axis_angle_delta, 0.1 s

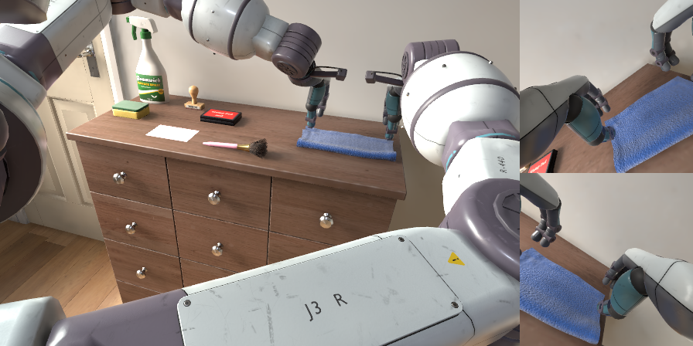R 959 173 968, 15 15 -98, 68 70 21, 40, tips 21 28 154, 30 88 155, 6 89 155. L 825 317 966, 15 14 -98, -76 -62 -20, 36, tips 21 -30 153, 30 -87 154, 6 -86 155. Camera 285 -365 1300, 41 75 -52, 88 -47 3

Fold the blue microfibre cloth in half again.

right position: -1.1 -1.1 2.5; gripper: 4.5; thumb: 0.0 -0.2 0.0; index: 0.0 0.2 0.0; middle: 0.0 0.2 0.0
left position: -0.1 0.0 1.6; rotation: 0.01 0.10 -1.00 7.7; gripper: 3.7; thumb: 0.0 0.1 0.0; index: 0.0 -0.1 0.0; middle: 0.0 0.0 0.0
